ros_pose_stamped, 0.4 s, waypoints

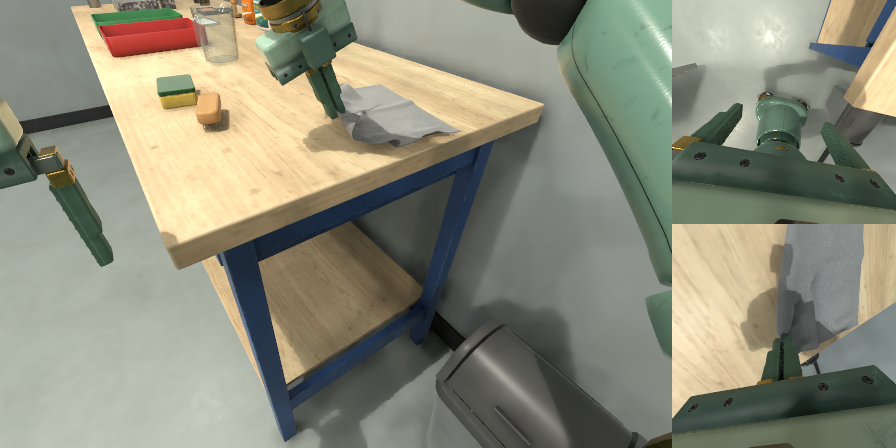R 646 -305 956, -6 -38 -92, -15 -91 39, 3. L 526 69 944, -13 0 -99, 0 -100 0, 110. Camera 259 -47 1135, 63 -42 -65, -56 -83 0
right_pose: {position: {x: 0.6458, y: -0.3053, z: 0.9559}, orientation: {x: 0.977, y: -0.079, z: -0.017, w: 0.197}}
right_gripper: {position: 0.0026}
left_pose: {position: {x: 0.5259, y: 0.0685, z: 0.9437}, orientation: {x: 0.998, y: 0.001, z: -0.064, w: 0.000}}
left_gripper: {position: 0.1100}

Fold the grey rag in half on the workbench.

right_pose: {position: {x: 0.6495, y: -0.2815, z: 0.9247}, orientation: {x: 0.974, y: -0.074, z: -0.019, w: 0.215}}
right_gripper: {position: 0.0052}
left_pose: {position: {x: 0.5254, y: 0.0691, z: 0.9435}, orientation: {x: 0.998, y: 0.001, z: -0.058, w: 0.002}}
